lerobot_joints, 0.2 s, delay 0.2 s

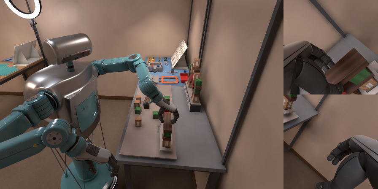R joints 113 90 -87 125 83 -68 25, 454 -370 203, 1 0 -100, 98 21 1, 53, tips 15 13 124, 21 81 125, 4 81 125. L joints 114 4 -102 71 69 -76 81, 633 -5 171, 0 1 -100, -99 -16 0, 38, tips 14 -21 124, 21 -74 125, 4 -74 125. Torso joints 230. Base. Camera 698 -674 729, -25 82 -51, 96 28 -3
{"right_j1.pos": 113.3, "right_j2.pos": 90.3, "right_j3.pos": -87.3, "right_j4.pos": 125.1, "right_j5.pos": 83.1, "right_j6.pos": -67.8, "right_j7.pos": 25.3, "right_grip.pos": 55, "right_thumb_x.pos": 14.5, "right_thumb_y.pos": 13.0, "right_thumb_z.pos": 124.1, "right_index_x.pos": 21.1, "right_index_y.pos": 80.6, "right_index_z.pos": 124.9, "right_middle_x.pos": 4.5, "right_middle_y.pos": 81.0, "right_middle_z.pos": 125.2, "left_j1.pos": 114.2, "left_j2.pos": 3.7, "left_j3.pos": -102.2, "left_j4.pos": 71.1, "left_j5.pos": 69.4, "left_j6.pos": -76.1, "left_j7.pos": 80.9, "left_grip.pos": 40, "left_thumb_x.pos": 14.1, "left_thumb_y.pos": -21.0, "left_thumb_z.pos": 124.3, "left_index_x.pos": 21.1, "left_index_y.pos": -73.8, "left_index_z.pos": 125.1, "left_middle_x.pos": 3.6, "left_middle_y.pos": -74.1, "left_middle_z.pos": 125.3, "t1.pos": 230.3, "forward.pos": 0.0, "left.pos": 0.0, "turn_left.pos": 0.0}

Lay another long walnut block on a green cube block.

{"right_j1.pos": 113.6, "right_j2.pos": 90.3, "right_j3.pos": -87.0, "right_j4.pos": 125.1, "right_j5.pos": 83.4, "right_j6.pos": -68.2, "right_j7.pos": 25.3, "right_grip.pos": 55, "right_thumb_x.pos": 14.6, "right_thumb_y.pos": 13.5, "right_thumb_z.pos": 124.1, "right_index_x.pos": 21.0, "right_index_y.pos": 79.9, "right_index_z.pos": 124.9, "right_middle_x.pos": 4.5, "right_middle_y.pos": 80.2, "right_middle_z.pos": 125.2, "left_j1.pos": 117.1, "left_j2.pos": 4.6, "left_j3.pos": -102.7, "left_j4.pos": 72.4, "left_j5.pos": 72.3, "left_j6.pos": -75.9, "left_j7.pos": 79.6, "left_grip.pos": 53, "left_thumb_x.pos": 14.6, "left_thumb_y.pos": -13.5, "left_thumb_z.pos": 124.3, "left_index_x.pos": 21.1, "left_index_y.pos": -80.4, "left_index_z.pos": 125.0, "left_middle_x.pos": 3.6, "left_middle_y.pos": -80.7, "left_middle_z.pos": 125.3, "t1.pos": 228.3, "forward.pos": 0.0, "left.pos": 0.1, "turn_left.pos": 0.0}
